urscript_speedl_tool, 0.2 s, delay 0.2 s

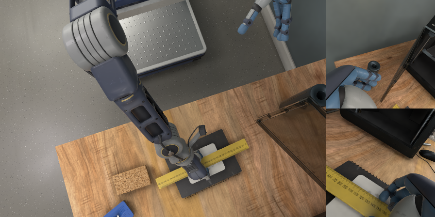R 132 928 -15, 36 92 16, 39 1 -92, 19, tips 14 17 91, 14 58 92, 5 37 57, -8 35 50. L 202 538 247, -18 53 -83, -93 -35 -2, 81, tips 13 10 103, 18 -89 104, 3 -89 105, -11 -90 102. Camera 953, 0 99 17, 100 0 0

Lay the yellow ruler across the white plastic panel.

speedl(in_tool([0.002, 0.001, 0.004, 0.00, 0.00, 0.00]), a=5) # right
rq_move(196) # right
set_thumb([0.004, -0.017, 0.009]) # right
set_index([-0.004, 0.029, 0.008]) # right
set_middle([0.000, 0.000, 0.000]) # right
set_ring([0.000, 0.000, 0.000]) # right
speedl(in_tool([0.000, -0.001, 0.000, 0.00, 0.00, 0.00]), a=5) # left
rq_move(0) # left
set_thumb([0.000, 0.000, 0.000]) # left
set_index([0.000, 0.000, 0.000]) # left
set_middle([0.000, 0.000, 0.000]) # left
set_ring([0.000, 0.000, 0.000]) # left
